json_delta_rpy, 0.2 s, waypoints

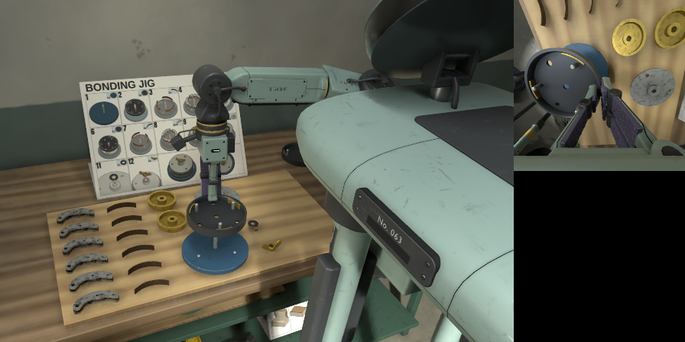R 544 173 136, -9 -1 -100, 99 -14 -8, 6. Base. Camera -271 462 726, 77 -37 -52, -39 -92 8

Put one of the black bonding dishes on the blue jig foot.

{"arm": {"position": {"x": 0.5, "y": 0.0, "z": -0.5}, "rotation": {"roll": 0.0, "pitch": 0.5, "yaw": 0.3}, "grip": 0.00}, "base": {"forward": -0.1, "left": 0.1, "turn_left": 0.0}}
